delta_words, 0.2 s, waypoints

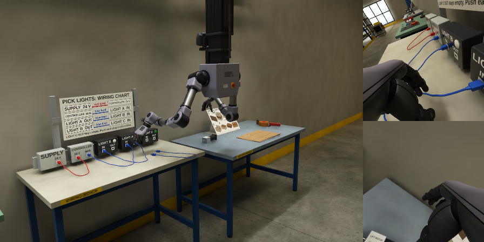R 238 433 2723, 0 100 0, -68 0 74, 96, tips 15 -12 123, 26 105 124, 5 106 125, -16 106 122, -40 102 103. L -360 572 2136, -21 97 15, 61 1 79, 33, tips 15 -23 124, 23 -71 125, 5 -71 125, -11 -40 66, -27 -37 59. Base. Camera 677, -1 19 98, 100 3 0

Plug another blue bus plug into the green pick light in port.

R right 0t500500500i500500500r500500500 L right 54 down 2 away 8 ccw 6 open 1t500500500i500500500m500500500r500500500l500500499 B500500500
